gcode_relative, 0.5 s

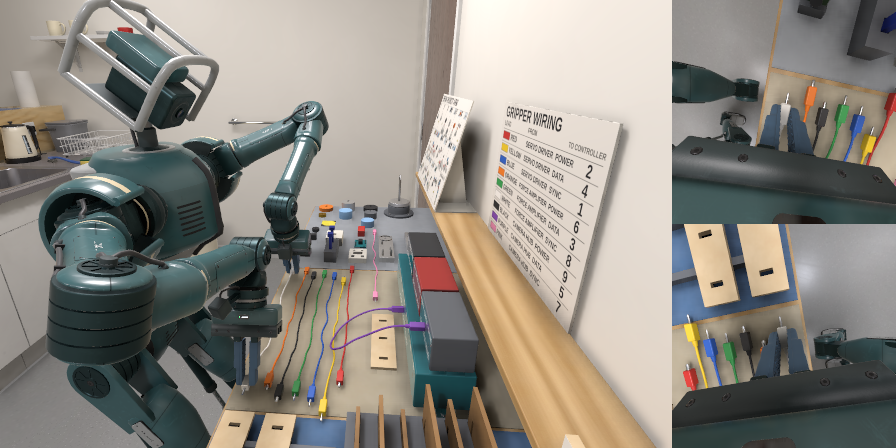R 289 -267 29, 1 -38 -92, -100 -2 -1, 11. L 290 131 29, 1 34 -94, 100 -2 1, 11. Base. Camera 492 -765 506, -9 93 -36, 100 9 -1

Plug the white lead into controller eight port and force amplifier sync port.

T1 G91 G1 X15.9 Y9.9 Z48.8 A1.8 B-2.7 C14.6 S0.0
T2 G91 G1 X19.7 Y-30.2 Z48.6 A-2.4 B-3.3 C-15.7 S0.0
